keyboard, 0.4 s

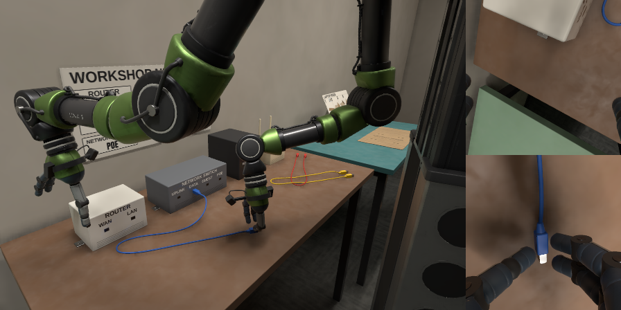R 65 474 703, -1 95 30, -31 -29 90, 14, tips 0 -16 145, 12 15 147, -12 15 147. L -398 339 575, -30 94 15, 84 34 -42, 126, tips 0 75 145, 12 -74 147, -12 -74 147. Base. Camera 514, 0 35 94, 100 0 0

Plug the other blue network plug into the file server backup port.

R> f2 s1 j1 x1
